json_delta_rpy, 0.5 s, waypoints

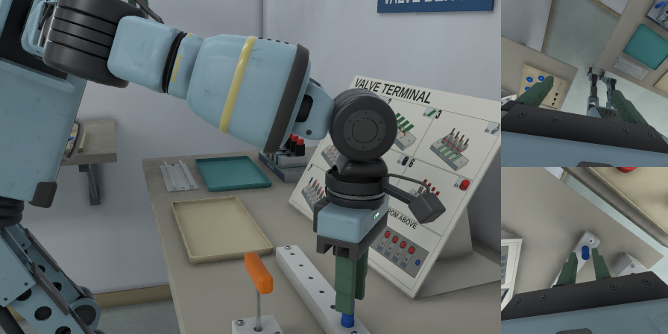R 295 -760 63, 0 0 -100, -83 -55 0, 28. L 330 279 391, 0 0 -100, 0 -100 0, 110. Base. Camera -52 -1196 381, 42 86 -28, 90 -44 -1

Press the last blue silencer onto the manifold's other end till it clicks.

{"right": {"position": {"x": -0.8, "y": 0.2, "z": -13.3}, "rotation": {"roll": -0.1, "pitch": 0.0, "yaw": 0.0}}, "left": {"position": {"x": -0.1, "y": 0.0, "z": 0.0}}}
